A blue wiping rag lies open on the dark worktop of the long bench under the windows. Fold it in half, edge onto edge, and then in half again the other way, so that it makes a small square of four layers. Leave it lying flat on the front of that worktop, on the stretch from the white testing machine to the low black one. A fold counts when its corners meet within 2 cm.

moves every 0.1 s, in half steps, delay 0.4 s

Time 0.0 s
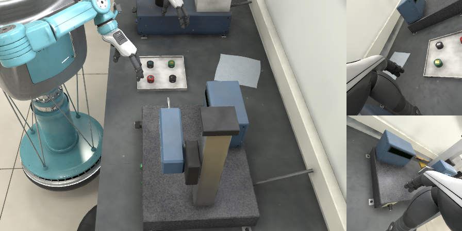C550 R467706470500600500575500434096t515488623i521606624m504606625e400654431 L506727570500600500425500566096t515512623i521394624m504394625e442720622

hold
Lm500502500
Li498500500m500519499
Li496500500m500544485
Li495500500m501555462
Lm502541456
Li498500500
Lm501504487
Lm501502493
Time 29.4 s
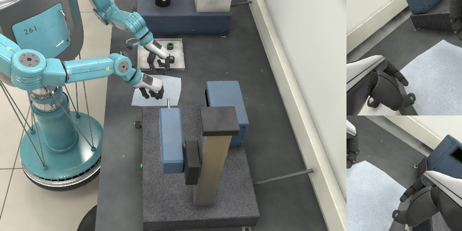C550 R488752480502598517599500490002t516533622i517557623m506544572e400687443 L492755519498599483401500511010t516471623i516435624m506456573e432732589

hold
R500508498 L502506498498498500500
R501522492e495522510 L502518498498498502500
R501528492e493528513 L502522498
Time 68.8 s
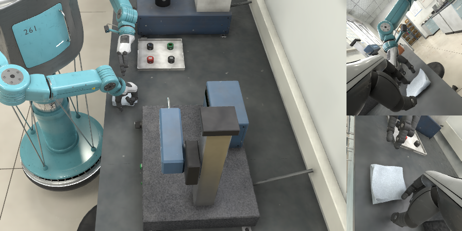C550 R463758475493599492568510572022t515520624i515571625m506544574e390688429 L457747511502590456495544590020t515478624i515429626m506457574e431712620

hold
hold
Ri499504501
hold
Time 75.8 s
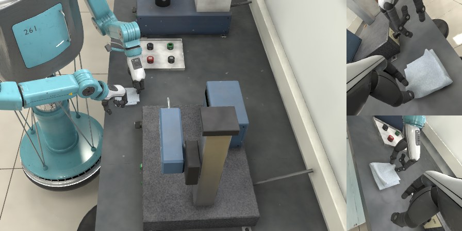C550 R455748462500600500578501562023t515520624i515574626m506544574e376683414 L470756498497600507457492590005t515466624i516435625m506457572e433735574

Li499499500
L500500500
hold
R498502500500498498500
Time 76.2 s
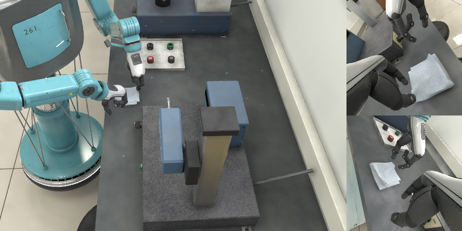C550 R455748462500600500578501562023t515520624i515574626m506544574e376683414 L470751498497600507457492590018t515476624i516430625m506457574e435735572

R494504506496486494500 L500500496
R489508515491474491500 L499500492
R485510519489470489500 L499498490
R483510519489468489500 L499498490
R485510519489468489500 L499498490
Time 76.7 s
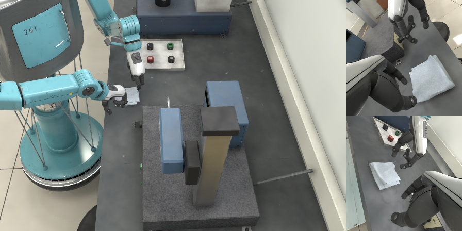C550 R455748462501600499577500564023t515520624i515574626m506544574e375683414 L470751498497600507457492590019t515477624i515429625m506457574e435735572

R485510519489468489500 L499500488
R485508519489468489500 L499502484502504500500
R485508519489470489500 L499502480506510502500
R485510519489470489500e502498500 L498504474508516503500
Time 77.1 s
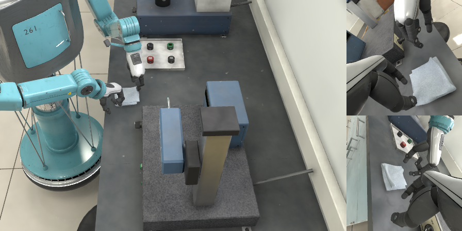C550 R452750466510599492561500579023t515520624i515574626m506544574e375684414 L470750495497600507457492590019t515477624i515429625m506457574e436735570

R487510517491470489500e502496500 L498506470510520505500
R493506511493480492500 L498506468512520505500
L498506470512520503500e534484466
L499504482508512501500e527488482
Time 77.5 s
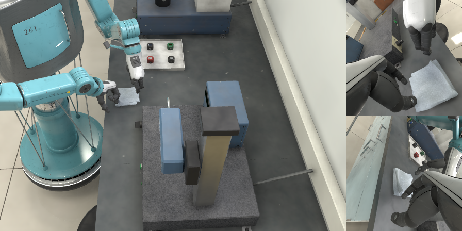C550 R449752470521597488541502591023t515520624i515574626m506544574e375685414 L470751492496599510462489592019t515477624i515429625m506457574e439734565

L500500494502504502500
hold
hold
R502508500 L500510500
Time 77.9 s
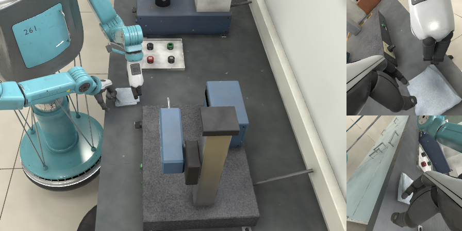C550 R448753472527595487530505595023t515520624i515574626m506544574e375685414 L469752486496598520476480595019t515477624i515429625m506457574e445732559

R504518500 L498518500
R504520502500502500500 L498522500
R504518502 L500520500500502500500
R504516502 L500518500
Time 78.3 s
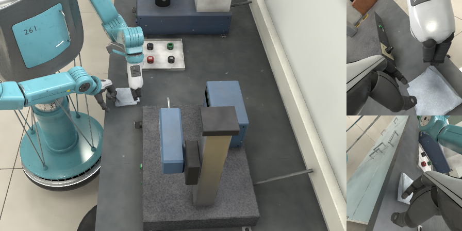C550 R448753471527595487531505595023t515520624i515574626m506544574e375685414 L469752486495598520477480595019t515477624i515429625m506457574e445732559

R504512500 L500514500
R504506500
hold
Li500499500
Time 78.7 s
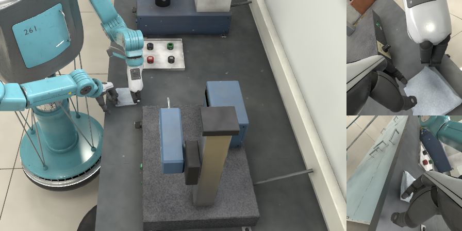C550 R449757472526596487532505595023t515520624i515574626m506544574e376687416 L469756486495598520477479595019t515477624i515429625m506457574e444732560

hold
hold
R500502498
R500504498
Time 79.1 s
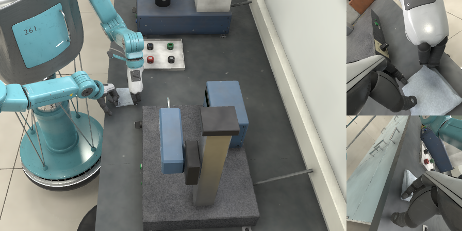C550 R450759472527595487531505595023t515520624i515574626m506544574e376688416 L469758486495598520477480595019t515477624i515430625m506457574e444732561

L504502502
R500502500500500502500i500499499 L508502501
L512502501
L512502501
R500502500 L510502503
L510502503
Ri500500501
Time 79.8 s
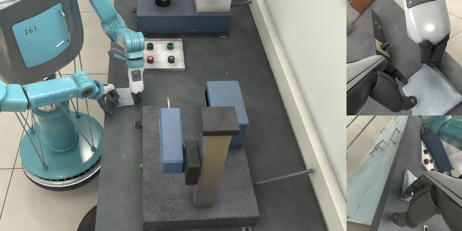C550 R450759472526596487531504595023t515520624i515573625m506544574e376688416 L470758486495598520477480595019t515477624i515430625m506457574e444732561

Li500498500
hold
R500502500500500500500
Ri501501500 Li499498501
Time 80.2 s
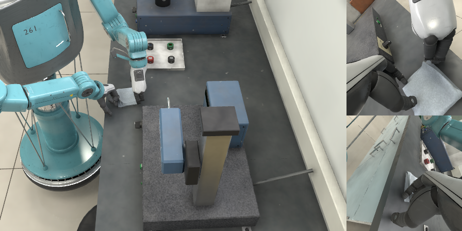C550 R450759472526596487531504595023t515520624i515573625m506544574e376688416 L472758486495598520477480595019t515477624i515430625m506457574e445732561

R502494500
R504488500
R510488501498500496500i500501500
R512492503495502492500i499500500
R512498503495502490500
R510504501497500492500
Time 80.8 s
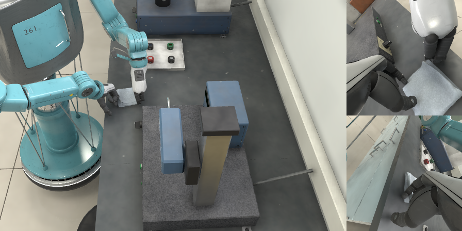C550 R450758472526596487531504595023t515520624i516573625m506544574e377687416 L472758486495598520477480595019t515477624i515430626m506457574e445732561

R508508501
R506508502 Li500497500
R506508502
R504508500
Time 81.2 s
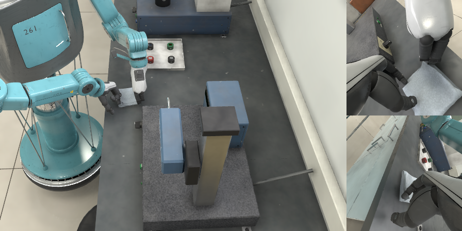C550 R452757472531594484532505595023t515520624i515573625m506544574e377688417 L472758486495598520477480595019t515477624i515430626m506457574e445732561

R502506500
hold
hold
R496502498
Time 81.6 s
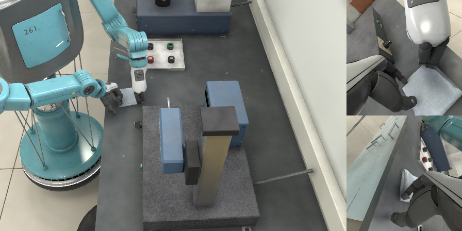C550 R454759472532594484532505595023t515520624i515573625m506544574e378689418 L472758486495598520477480595020t515477624i515429625m506457574e445732561

R492502497
R492504497
R492504497 Li499498500
R490502497i501499500
R490502499
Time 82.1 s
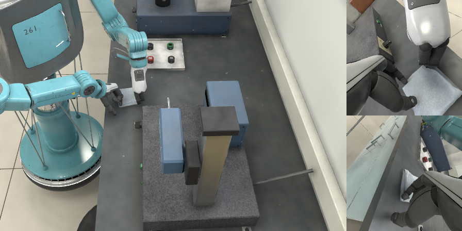C550 R453759472532594484532505595023t515520624i515573625m506544574e377689417 L472758486495598520477480595020t515477624i515429625m506457574e445732561

R492504499 Li499499501
hold
Ri501499500
hold
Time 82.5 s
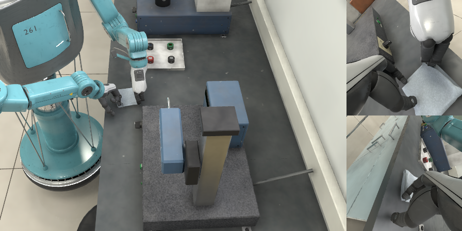C550 R451759472532593485532505595024t515520624i515574625m506544574e376689416 L472758486495598520477480595020t515477624i515428625m506457574e445732561

R500500500
R498484500i501499500 Li500499500
R500468502
R508464505i499500500
R517470509
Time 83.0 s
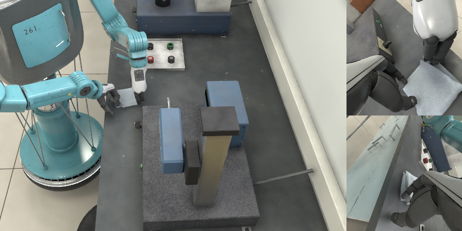C550 R451759472532594485532505595023t515520624i515573625m506544574e375689416 L472758486495598520477480595020t515477624i515429626m506457574e445732561

R525482510
R529492510
R521496509 Li500500499
hold
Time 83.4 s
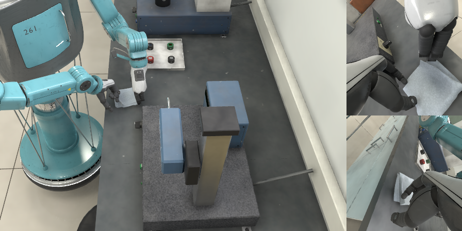C550 R452752473532594484532505595023t515520624i515573625m506544574e377686415 L472758486495598520477480595020t515477624i515429626m506457574e445732561

R502500500
hold
R498502498e500494498
R485502493 Li500500501
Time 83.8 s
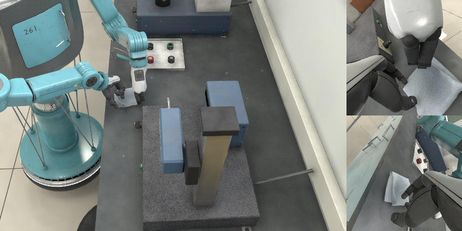C550 R456751474532594484532505595023t515520624i515573625m506544574e380685418 L472758486495598520477480595020t515477624i515429625m506457574e445732561

R475502486500500498500
R473510486
R479518489
R487522493 Li500499500
R494522494
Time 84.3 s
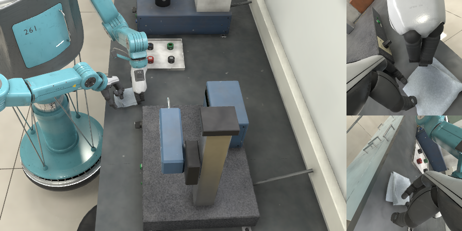C550 R454751473532593484532505595023t515520624i515573625m506544574e378684416 L472758486495598520477480595020t515477624i515429625m506457574e445732561

R498522496
R502518500
R502514502
R502512500
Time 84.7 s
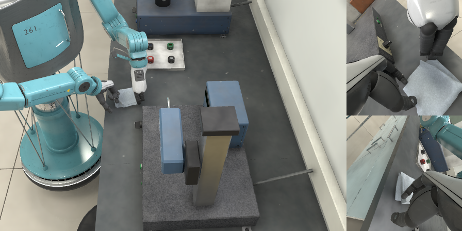C550 R450755471533593484532505595023t515520624i515573625m506544574e375687415 L472758486495598520477480595020t515477624i515429625m506457574e445732561

hold
hold
hold
L496502498
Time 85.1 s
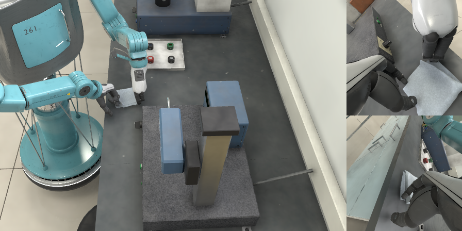C550 R451759471532593484532505595023t515520624i515573625m506544574e375688416 L472758486495598520477480595020t515477624i515429625m506457574e445732561

L492502497
L490502497i499499500
L490502497
L490502495
L490502495
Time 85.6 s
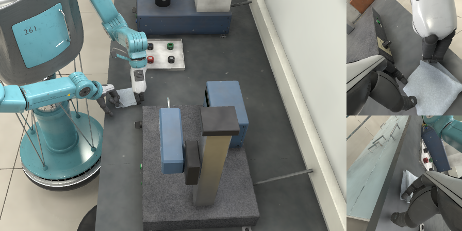C550 R451759471533593484532505595023t515520624i515573625m506544574e375689416 L472758486495598520477480595020t515477624i515429625m506457574e445732561

Ri501501500
hold
hold
Li501499500
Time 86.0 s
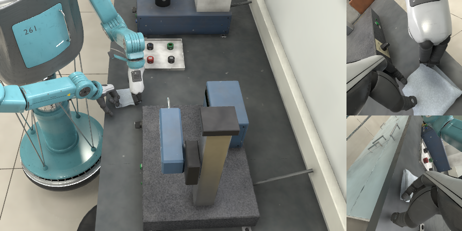C550 R451759471533593484532505595023t515520624i515573625m506544574e375689416 L469758485495598520477480595020t515477624i515429625m506457574e444732560

R500500500
R498484500
R496468502 Li500499501
R500464506i499500500
R509470507
R521482511
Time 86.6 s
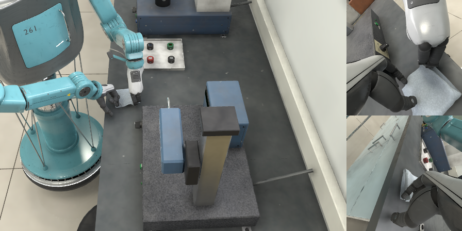C550 R450757471532593484532505595023t515520624i516574625m506544574e375688415 L469758485495598520477480595020t515477624i516430625m506457574e444732560

R527492512
R519496509
Li499498500
hold
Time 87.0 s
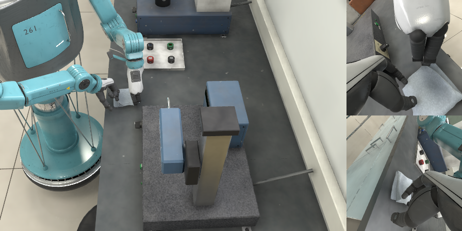C550 R452751472532593484532505595024t515520624i515574625m506544574e376685415 L469758485495598520477480595019t515477624i515430626m506457574e444732560

hold
R498510500
R496520498502500502500
R492520495 Li500498500
R488514495e494500494
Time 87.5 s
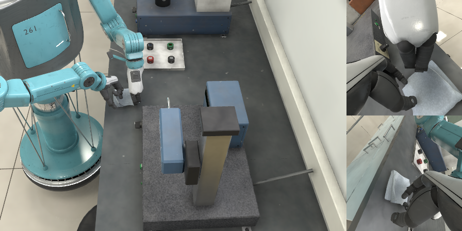C550 R454751474532593484532505595024t515520624i515574625m506544574e378685416 L469758485495598520477480595019t515477624i515430626m506457574e444732560

R484512497
R486510497
R488510497
R488510497
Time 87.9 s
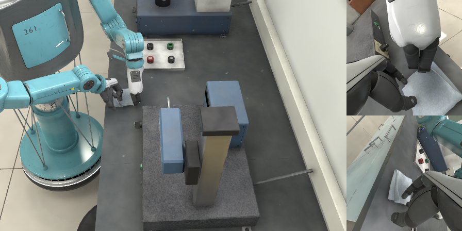C550 R453754473532594485532504595024t515520624i515574625m506544574e377686416 L469758485495598520477480595019t515477624i515430625m506457574e444732560

R490512499
R494512498
R498510498
R500508498 Li499497500
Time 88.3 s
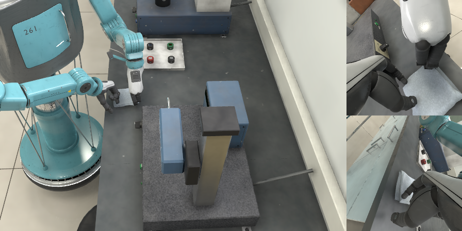C550 R450756472532594485532504595024t515520624i515574625m506544574e375687415 L469758485495598520477480595020t515477624i515429625m506457574e444732560

hold
Ri500499500
hold
Li500498501
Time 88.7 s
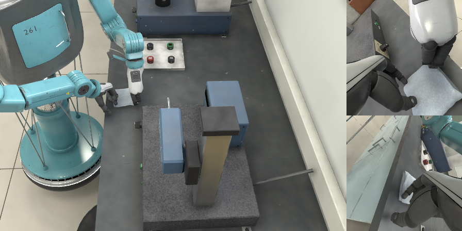C550 R449758472532594485532504595024t515520624i515574625m506544574e374688415 L469758485495598520477480595020t515477624i515429625m506457574e444732560

R500500500 L500500500
R502490498i501499500 L502492500i500499501
R504478494 L502482500
R509470487 L504476506
R515468479498500500500 L505474514i500502499
R520470472i499500500 L507476520
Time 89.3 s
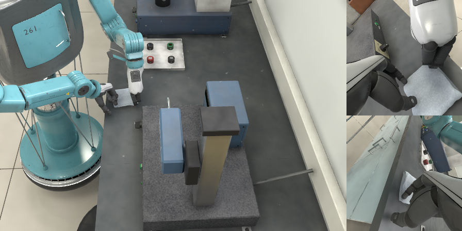C550 R449758472532594485532504595023t515520624i515573625m506544574e374688415 L469757485495598520477480595021t515477624i515427626m506457574e444732560

R522472472 L510476525
R513484483 L510478529
R506494494500502498500 L508478529
L505486520
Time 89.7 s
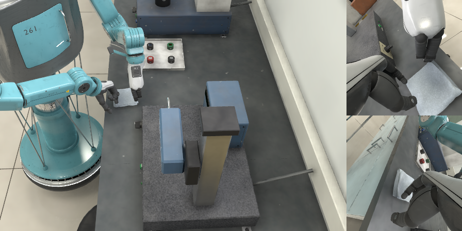C550 R452751468532594484532505595023t515520624i516573625m506544574e375684414 L470752487495598520477480595020t515478624i515429625m506457574e446732561

hold
hold
hold
R513504507512496497500 L509500507500496500500
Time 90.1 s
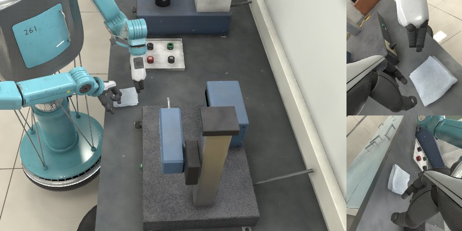C550 R454749466532593484533505594023t515520624i515573625m506544574e375683413 L472748493495598520477480595020t515478624i515429625m506457574e448731564

R525508514526492494500 L515498517498492498500
R529512516532492494500 L520498523498492498500
R531512514532492494500 L520498523498492498500
R531514514529492492500 L520498521498492500500
R529516516529492490500 L517500519498492500500
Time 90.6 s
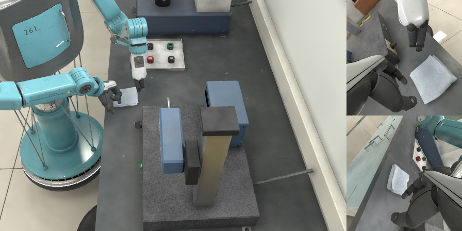C550 R455750467534594490531499595023t515520624i515573625m506544574e375686414 L473748494495598520476480595020t515478624i515429625m506457574e448731565

R529518516527492490500 L513500513
R527518514526492492500
R517512509518496495500
hold
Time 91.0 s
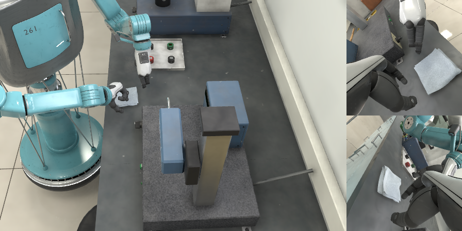C550 R462752471538591514525475594023t515520624i515573625m506544574e375699421 L477747499494598517470482594020t515478624i515429625m506457574e448731569

hold
hold
R498494496486504505500t500497500i500503500 L494502500498502504500t500504500i500496500
R495488492475508510500t500491500i500509500e506454468 L488504501495504508500t500509500i500490500
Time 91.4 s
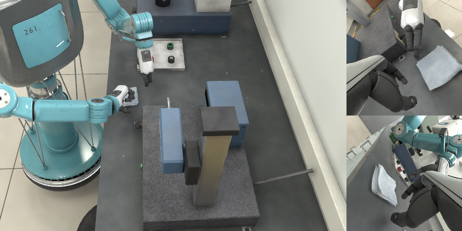C550 R467755474541586530519460589023t515520624i515573625m506544574e377705428 L478747500494598517469482593020t515478624i515429625m506457574e448731570

R493486492473510512500t500486500i500514500e510442465 L486506501495506510500t500514500i500486500
R493490492473510514500t500483500i500517500 L488508503495506510500t500517500i500483500
R493492492471510514500 L490508503495506510500t500514500i500487500
R493494492471510512500 L488508501495506510500t500509500i500492500
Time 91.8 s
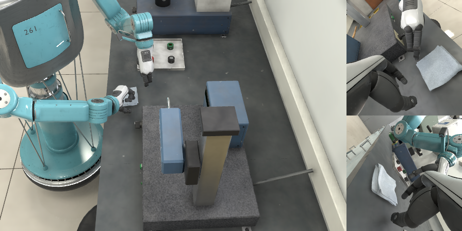C550 R466754473540589523522466591025t515519624i515575625m506544574e378701425 L477747500493598516470482594023t515479624i515427625m506457574e447731570

R493498490473510512500 L486508501495506510500
R493500488475508514500 L488506503497506508500
R495500492483506509500 L488506503497506508500
L488506503495506510500
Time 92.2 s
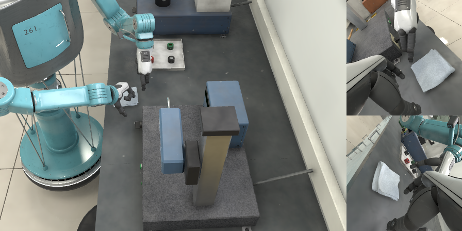C550 R465752471532595501531488594051t515502625i515592625m506544574e382688420 L475749500486598513475484596050t515497624i515408625m506457574e446732572

L488508501495506510500
L488508501495504510500
hold
hold
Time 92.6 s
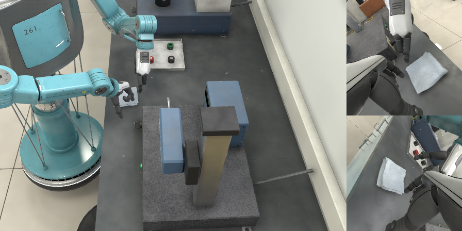C550 R463752468525596485536505593053t515500624i515593625m506544574e385682421 L472750500480597510481486597053t515500624i515407625m506457574e444732573

L500500500500502500500
hold
hold
R500510502 L500510500e492504495
